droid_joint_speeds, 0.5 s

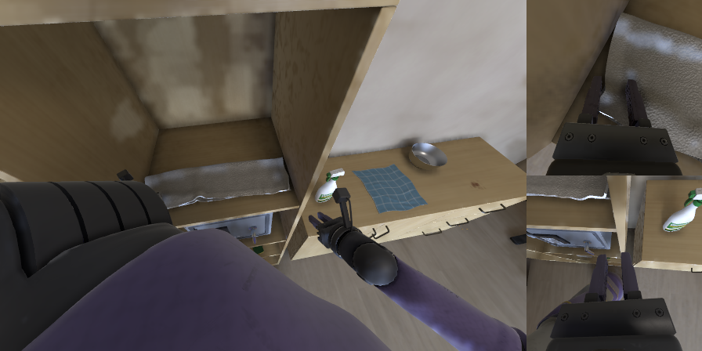R joints 46 39 -91 115 14 -39 -136, 297 26 1301, 43 61 -66, 82 -58 0, 17. L joints -50 21 31 104 -14 -44 -107, 82 489 1244, 23 72 -65, 92 -38 -10, 30. Torso joints 836. Head 35 55. Camera 73 44 1749, 47 33 -82, 57 -82 0

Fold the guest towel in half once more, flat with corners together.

[0.00, -0.01, 0.00, -0.01, 0.01, 0.00, 0.00, 0.76, -0.18, 0.11, 0.02, -0.07, 0.30, 0.46, 0.06, 0.49, 0.000, 0.00, 0.00]
